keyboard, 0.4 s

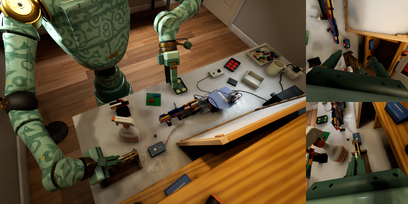R -114 636 96, 59 75 30, 45 1 -89, 5. L 96 484 370, 15 76 -63, 11 -64 -76, 88. Base. Camera 855, 4 87 50, 100 -5 0

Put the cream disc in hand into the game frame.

R> d8 f9 w4 k1 x5
